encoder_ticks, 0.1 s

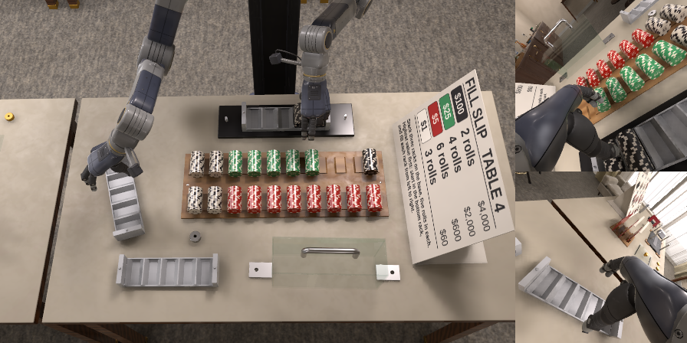R joints 43 34 -40 83 -13 -95 65, 512 -425 112, 0 0 -100, 29 -96 0, 92, tips 15 -7 125, 24 100 126, 6 100 125, -10 40 66, -21 39 60. L joints -9 -19 -24 126 -26 -76 29, 327 87 93, 0 0 -100, -100 -1 0, 82, tips 15 2 124, 24 -95 126, 6 -95 125, -10 -40 66, -21 -39 59. Torso joints 684. Base. Camera 1061 -5 1303, -43 -3 -90, -1 100 -3
2533,2431,1598,2992,1896,972,2787,92,15,-7,125,24,100,126,6,100,125,-10,40,66,-21,39,60,1949,1835,1773,3482,1755,1181,2378,82,15,2,124,24,-95,126,6,-95,125,-10,-40,66,-21,-39,59,684,0,0,2048

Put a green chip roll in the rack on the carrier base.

2533,2430,1598,2994,1896,971,2787,92,15,-7,125,24,100,126,6,100,125,-10,40,66,-21,39,60,1979,1917,1806,3429,1820,1172,2331,82,15,2,124,24,-94,126,6,-95,125,-10,-40,66,-21,-39,59,684,0,0,2048
